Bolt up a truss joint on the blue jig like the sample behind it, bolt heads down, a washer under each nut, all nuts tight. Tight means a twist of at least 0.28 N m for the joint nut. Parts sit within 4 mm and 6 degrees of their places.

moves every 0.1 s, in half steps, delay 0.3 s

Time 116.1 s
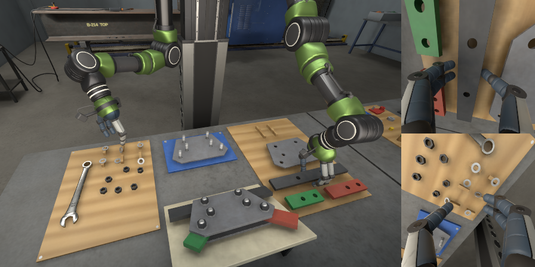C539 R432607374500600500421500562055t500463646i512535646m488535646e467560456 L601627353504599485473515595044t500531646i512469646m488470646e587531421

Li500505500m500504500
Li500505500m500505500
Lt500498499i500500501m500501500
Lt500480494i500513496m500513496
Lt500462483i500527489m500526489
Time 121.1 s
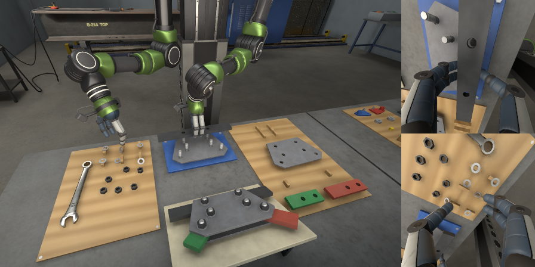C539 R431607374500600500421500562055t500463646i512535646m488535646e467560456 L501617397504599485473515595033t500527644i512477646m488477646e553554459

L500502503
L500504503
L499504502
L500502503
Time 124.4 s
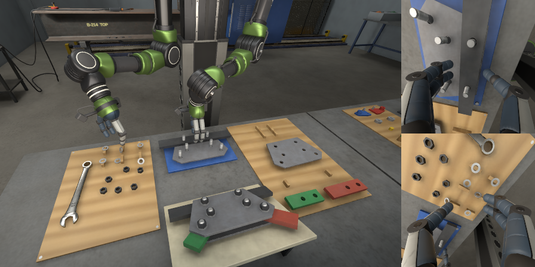C539 R431607374500600500421500562055t500463646i512535646m488535646e467560455 L501620397501599483473517595055t500537646i512465647m488465647e554554460

L623478463512426497500
L636492458513420499500
L644496458510418500500
L645498459506416502500
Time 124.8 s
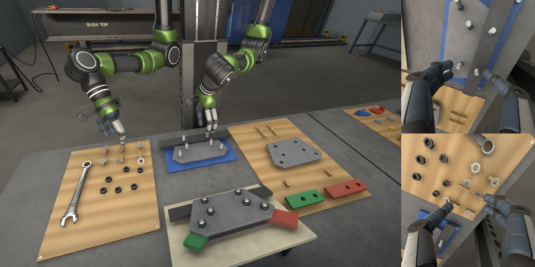C539 R432607374500600500421500562055t500463646i512535646m488535646e467560455 L512608394503599483452516586055t500537646i512465647m488465647e559556464

L645498459503416502500
L645498456502416501500
L644496453502416501500
L646498455500416503500
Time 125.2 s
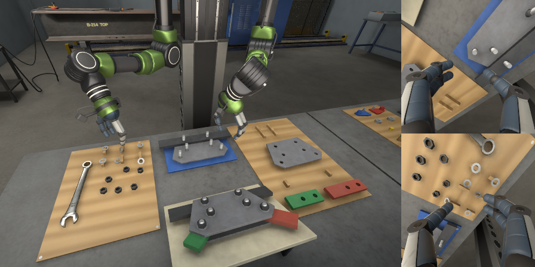C539 R432607374500600500421500562055t500463646i512535646m488535646e467560455 L534608387508599492419511557055t500537646i512465647m488465647e566557464

L645500456500416503500
L644500458499416502500
L644498458499416502500
L644496458499416502500
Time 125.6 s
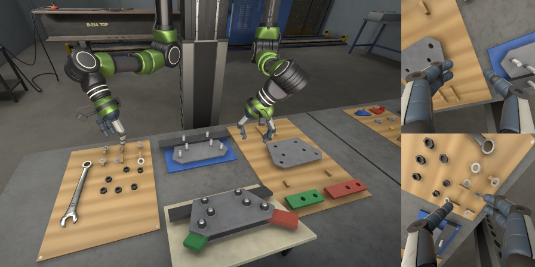C539 R432607374500600500421500562055t500463646i512535646m488535646e467560455 L557608380509600498402509515055t500537646i512465647m488465647e572557465

L645498456499416502500
L641498454498416503500
L643498452496416502500
L643500455496416502500
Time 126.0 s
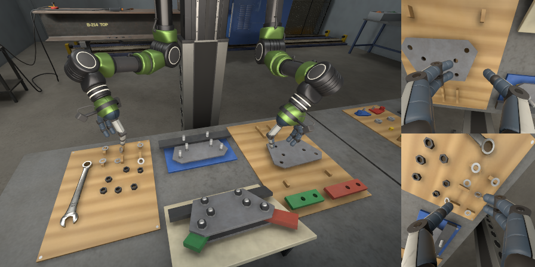C539 R432607374500600500421500562055t500463646i512535646m488535646e467560455 L580608373507600502405508469055t500537646i512465647m488465647e577557463

L644500458497416500500
L642500459497416500500
L641498458496416499500
L639496457496418499500
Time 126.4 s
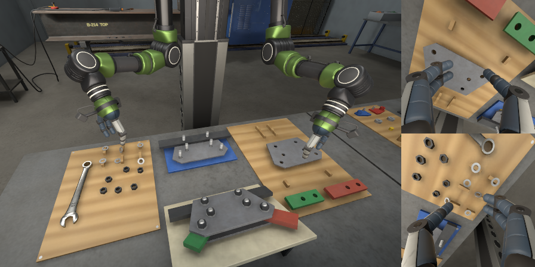C539 R432607374500600500421500562055t500463646i512535646m488535646e467560455 L602608365504600504429505430055t500537646i512465647m488465647e583555458

L639496457496418499500
L642496457494416498500
L644496458494416498500
L645498459494416498500
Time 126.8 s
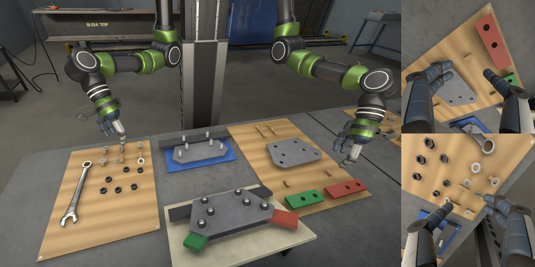C539 R432607374500600500421500562055t500463646i512535646m488535646e467560456 L627608358501600504473504404055t500537646i512465647m488465647e592550450

L622498467495430496500
L580498478497456498500
hold
hold
